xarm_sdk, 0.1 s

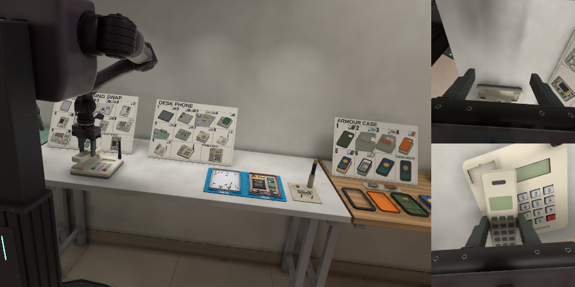R 359 71 857, -1 0 -100, -11 -99 0, 46. L 346 308 921, 3 -31 -95, 99 11 0, 90. Base. Camera -756 -647 1400, 93 13 -34, 18 -98 9
right.set_servo_cartesian([359.4, 70.8, 857.0, -179.9, 0.3, -6.1])
right.set_gripper_position(352)
left.set_servo_cartesian([346.5, 307.6, 921.4, -179.8, 18.2, 96.2])
left.set_gripper_position(695)
base.move(0.0, 0.0, 0.0)

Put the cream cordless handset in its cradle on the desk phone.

right.set_servo_cartesian([370.1, 84.9, 853.2, -180.0, 0.4, 2.4])
right.set_gripper_position(306)
left.set_servo_cartesian([346.5, 307.3, 921.6, -179.8, 18.2, 96.2])
base.move(0.1, -0.1, 0.0)
